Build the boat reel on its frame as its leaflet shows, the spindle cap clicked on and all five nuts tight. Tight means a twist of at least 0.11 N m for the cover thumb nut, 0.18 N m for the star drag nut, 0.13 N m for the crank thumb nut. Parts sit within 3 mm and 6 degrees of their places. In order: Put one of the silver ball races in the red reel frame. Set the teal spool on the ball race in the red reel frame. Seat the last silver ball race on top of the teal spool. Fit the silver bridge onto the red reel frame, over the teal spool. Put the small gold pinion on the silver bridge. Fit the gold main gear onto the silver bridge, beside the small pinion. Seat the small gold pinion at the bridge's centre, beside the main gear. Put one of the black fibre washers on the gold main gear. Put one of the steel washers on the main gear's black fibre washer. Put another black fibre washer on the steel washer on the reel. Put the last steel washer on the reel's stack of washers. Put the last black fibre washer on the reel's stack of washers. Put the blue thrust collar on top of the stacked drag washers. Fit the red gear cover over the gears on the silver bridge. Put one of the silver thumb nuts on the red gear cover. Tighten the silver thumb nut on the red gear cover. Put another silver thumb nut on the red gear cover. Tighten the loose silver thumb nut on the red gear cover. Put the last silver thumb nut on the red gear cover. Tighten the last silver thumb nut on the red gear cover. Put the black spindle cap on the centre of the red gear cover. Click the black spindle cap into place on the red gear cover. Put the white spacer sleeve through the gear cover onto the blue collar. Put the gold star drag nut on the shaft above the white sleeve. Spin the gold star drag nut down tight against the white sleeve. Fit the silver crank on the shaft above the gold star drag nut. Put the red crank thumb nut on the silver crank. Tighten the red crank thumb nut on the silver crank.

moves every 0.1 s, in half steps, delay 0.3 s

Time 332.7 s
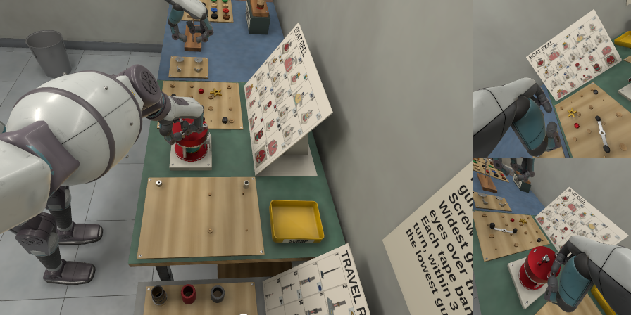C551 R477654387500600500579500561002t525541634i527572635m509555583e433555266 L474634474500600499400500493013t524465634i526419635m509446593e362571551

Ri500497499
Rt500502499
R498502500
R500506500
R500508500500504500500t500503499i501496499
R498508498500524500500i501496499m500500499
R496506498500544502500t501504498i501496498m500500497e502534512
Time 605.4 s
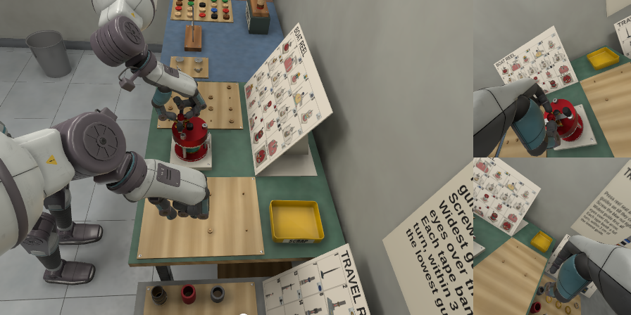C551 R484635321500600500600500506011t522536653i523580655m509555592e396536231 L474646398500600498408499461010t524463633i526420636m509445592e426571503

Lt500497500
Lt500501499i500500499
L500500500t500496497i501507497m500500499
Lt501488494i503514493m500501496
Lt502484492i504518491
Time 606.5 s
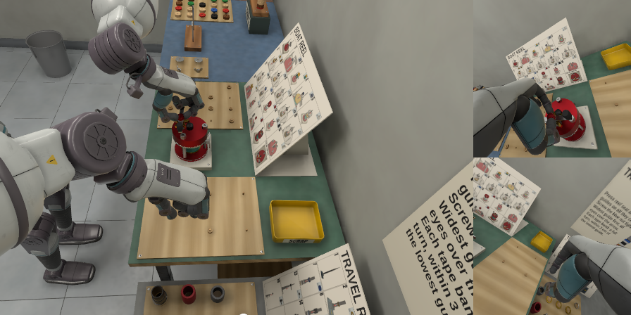C551 R484635321500600500600500506011t522536653i523580655m509555592e396536231 L474646398500600500409500459002t525459632i527426635m509446587e428572499

L502500498496594500500t498494498i501508496m500500496e470444552
L502502498496590502500t498496498i501507496m500499497
L504500500496578502500t499497499i501504498m500499499
L506500504496546502500t499499499i500501499m500500501
Lt499500500i500499500m500501502
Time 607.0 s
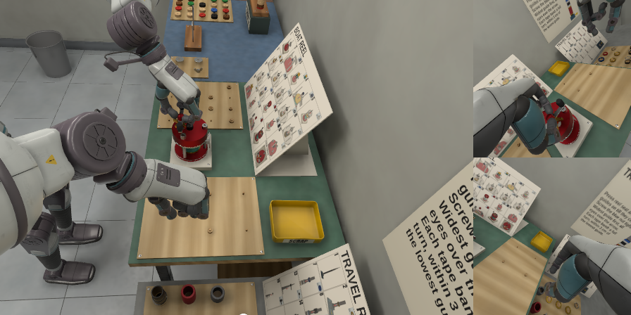C551 R484635321500600500600500506011t522536653i523580655m509555592e396536231 L474646397500600502410499543002t526459632i527426636m509446581e420558515

hold
L504500504t499501500i500498501
Li500498500
Lt499504500i500496500
Lt499504500
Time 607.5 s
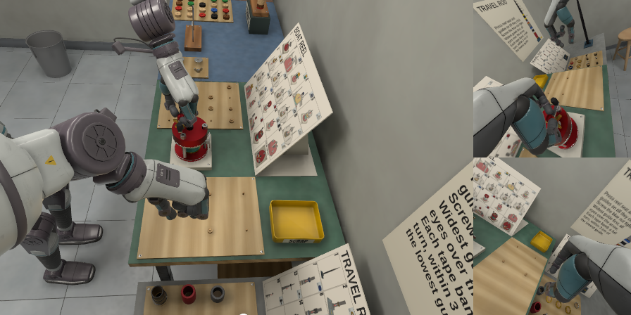C551 R484635321500600500600500506011t522536653i523580655m509555592e396536231 L474646397500600501431499572004t527460633i527426636m509446581e420550517

Lt499504499
Lt499501500i499498500m500500503
Lt499499500m500500507
Lt499499501m500500508
Lm500500508
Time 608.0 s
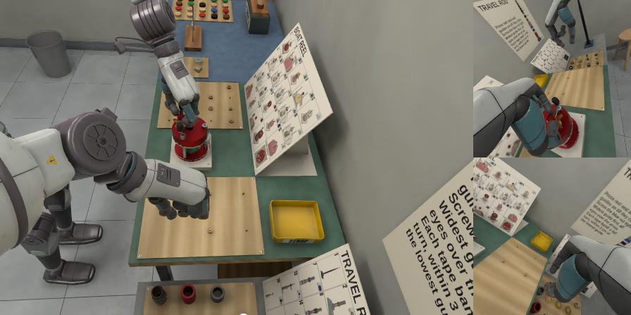C551 R484635321500600500600500506011t522536653i523580655m509555592e396536231 L475646397500600500431499572010t526464633i527421636m509446581e420550517

Lt499500500
hold
L500500500500492500500m499499501
L498502500500464500500e496530500
L498502502500436498500m500500501
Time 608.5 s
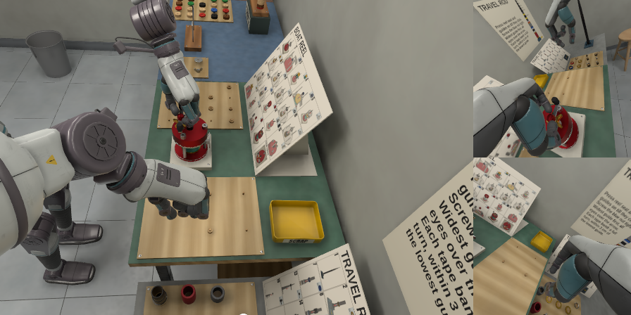C551 R484635321500600500600500506011t522536653i523580655m509555592e396536231 L475646397499600500431499572010t525464633i526420636m509446591e420550517

L498500502500416498500m500500501e506564480
L498498502500406498500
L498498500502400498500e533558438
L498500498504398498500i500501499
L498500496504424498500t500497500i501505499e537538430
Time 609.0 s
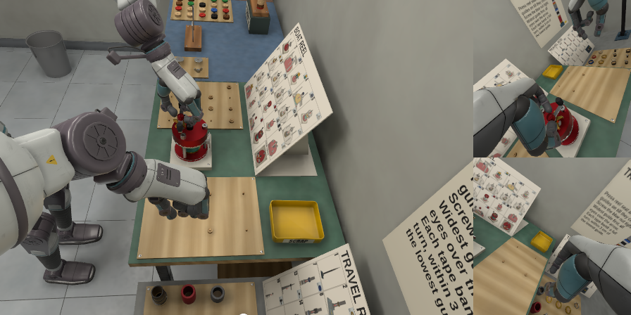C551 R484635321500600500600500506011t522536653i523580655m509555592e396536231 L474646398499600499408499539011t525464633i526420636m509446593e419559516

L498500498504464498500t500496501
Lt500496500i501505500
Lt499497500i500505500
L498500500502500500500t500502500i499500500
Lt500496497i501505497m500500498
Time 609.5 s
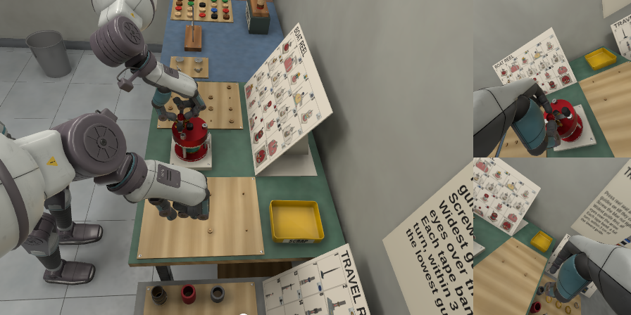C551 R484635321500600500600500506011t522536653i523580655m509555592e396537231 L474646397500600499405500470007t525462633i527423635m508446593e426571503

Lt501490495i502510494m500501496
Lt501488495i502512494
L500500500500514500500t501488495i502512494m500500496
L500500500500536500500i502513494m500500496
L502500500500552500500m500500496e478472542
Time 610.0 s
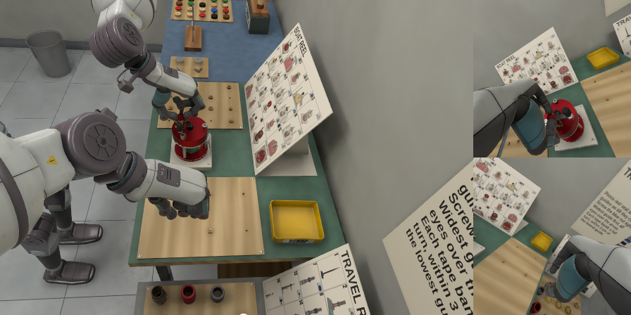C551 R484635321500600500600500506011t522536653i523580655m509555592e396537231 L474646398500600500405500469003t524459632i527426634m508446591e427571502

L502500500500556500500t501486494i503515493m500500496
L502502500498556500500m500500496
L502502498498556500500e476470542
L502502500498556500500i503516492m500500496
L504502498498556500500t498487494i503515492
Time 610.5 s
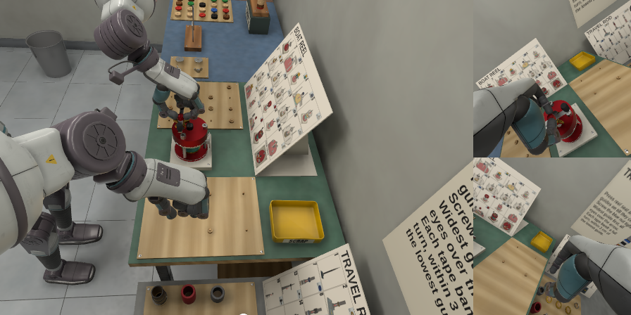C551 R484635321500600500600500506011t522536653i523580655m509555592e396536231 L474645398500600501400500501003t526459633i527426635m508446585e423566509

L504502500498542500500t498493497i501507496m500500499e490472520
L502502500498520500500t499500500i500499500m500500502
hold
L504502502t500501500i500498500
Lt500501500
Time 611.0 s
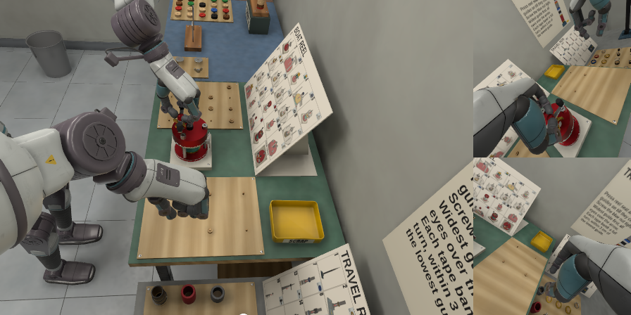C551 R484635321500600500600500506011t522536653i523580655m509555592e396536231 L474645397501600501412501547002t528459633i527426635m508446580e419558516

Lt500502500i500498500
Lt499504500i499496500
hold
L500500500t500503500i500498500
Lt499500500i500499500m500500504
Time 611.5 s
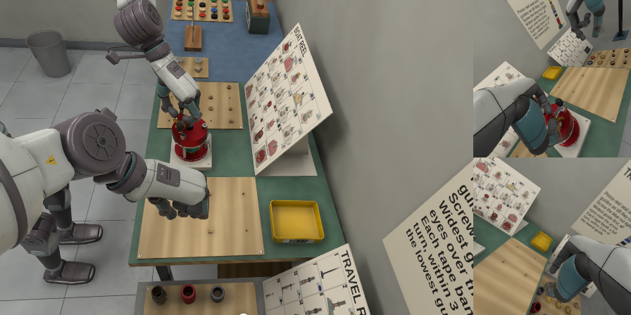C551 R484635321500600500600500506011t522536653i523580655m509555592e396536231 L475645397501600500413501549005t528461633i527424635m508446582e419557517

L498500500500482502500t498499500m500500507
L498502500500452502500m500500508
L496502500500432500500t498500500m500500506e518544466
L496500500502426498500m500499504
L498498500502424498500e532538444
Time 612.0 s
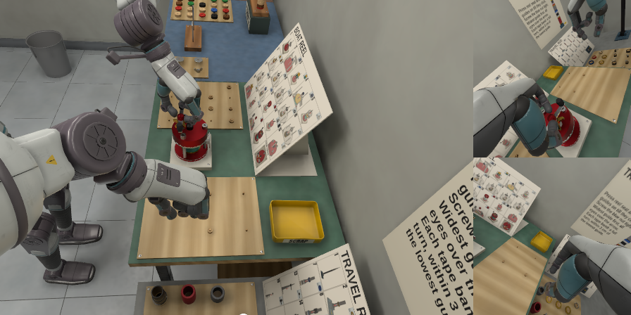C551 R484635321500600500600500506011t522536653i523580655m509555592e396536231 L475645397500600500410500544010t527464633i526421635m508446586e419558516

L496502500502424500500
L498500498504444500500
L498500498504474500500
L500500500
hold
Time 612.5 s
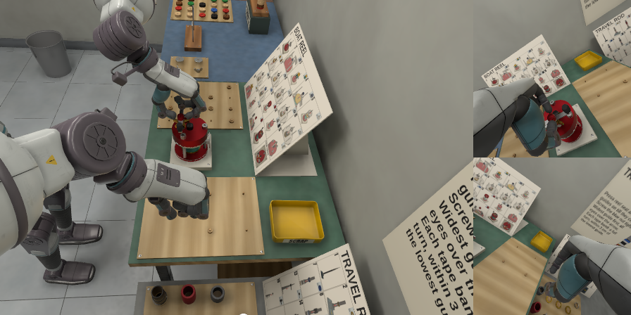C551 R484635321500600500600500506011t522536653i523580655m509555592e396536231 L474645398500600498402500481010t525463633i526420635m508445592e425570506

Lt499497500i500504500
Lt499495500i500505500
Li501505500
Li501505500
Lt501499499i501503498
